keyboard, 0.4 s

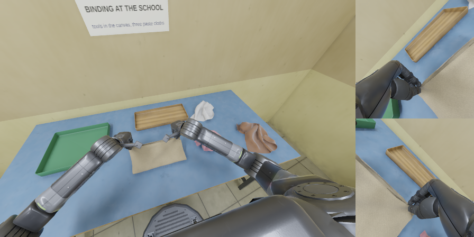R -8 564 400, -2 100 7, -43 -7 90, 0, tips 16 38 125, 23 50 126, 4 50 126, -13 47 122, -28 49 110. L -247 563 333, -3 100 7, 11 8 -99, 0, tips 15 -38 126, 22 -50 126, 4 -52 126, -13 -46 122, -28 -49 109. Base. Camera 664, 0 73 69, 100 0 0

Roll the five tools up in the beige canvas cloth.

R> a4 f17 w16 i2 j1 L> a6 f18 w15 i1
